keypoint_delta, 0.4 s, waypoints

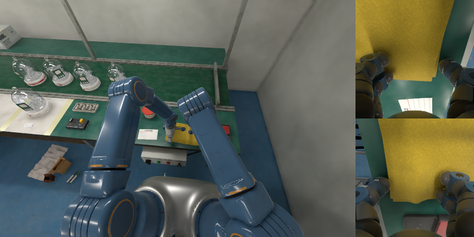R 152 826 401, 0 100 4, 10 -4 99, 67, tips 0 -46 116, 15 44 117, -15 44 118. L -42 826 431, 1 100 0, -9 0 -100, 68, tips 0 46 116, 15 -44 117, -15 -45 117. Camera 850, 0 83 56, 100 0 0

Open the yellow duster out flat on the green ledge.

R501501508501498499499504483t500505500i500495500m500495500 L500502504501501510499501488t500492500i500508500m500508500
